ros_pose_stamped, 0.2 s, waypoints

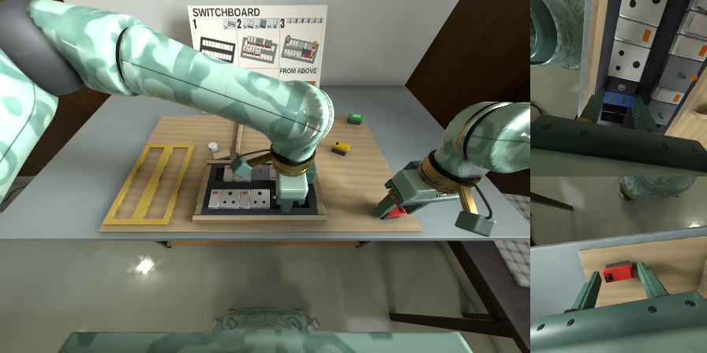R 381 -284 841, -1 0 -100, -11 99 0, 60. L 408 -43 850, 0 0 -100, 100 0 0, 44. Base. Head 0 54. Camera 215 0 1197, 58 0 -81, 0 -100 0
right_pose: {position: {x: 0.3812, y: -0.2844, z: 0.8410}, orientation: {x: 0.057, y: -0.998, z: 0.001, w: 0.003}}
right_gripper: {position: 0.0599}
left_pose: {position: {x: 0.4076, y: -0.0427, z: 0.8499}, orientation: {x: 0.707, y: 0.707, z: 0.000, w: 0.000}}
left_gripper: {position: 0.0439}
base: {forward: 0.0000, left: 0.0000, turn_left: 0.000}
head: {pan: 0.000, tilt: 0.950}

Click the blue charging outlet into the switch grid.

right_pose: {position: {x: 0.3808, y: -0.2843, z: 0.8423}, orientation: {x: 0.057, y: -0.998, z: 0.001, w: 0.003}}
right_gripper: {position: 0.0349}
left_pose: {position: {x: 0.4076, y: -0.0427, z: 0.8499}, orientation: {x: 0.709, y: 0.705, z: 0.002, w: 0.000}}
left_gripper: {position: 0.0539}
